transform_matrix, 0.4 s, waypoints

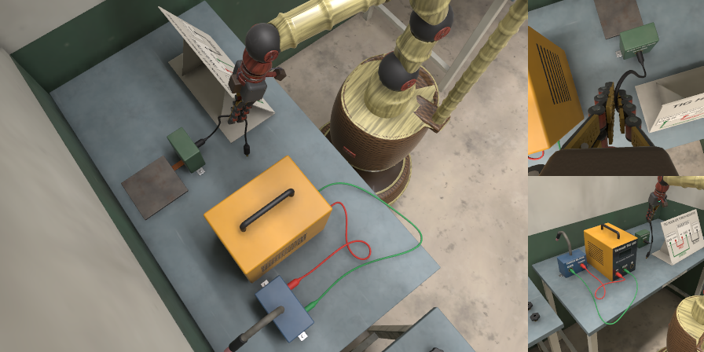R 550 -225 1121, 31 -14 -94, -45 -90 -1, 4. Base. Camera 883 223 2136, -23 -25 -94, -66 75 -4
matrix: 0.840 -0.445 0.311 0.550 -0.422 -0.895 -0.143 -0.225 0.342 -0.011 -0.940 1.121; gripper: 0.004
base: 0.000 0.000 0.000

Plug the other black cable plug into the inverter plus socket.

matrix: 0.641 -0.747 0.175 0.426 -0.725 -0.665 -0.182 -0.194 0.253 -0.010 -0.968 1.026; gripper: 0.000
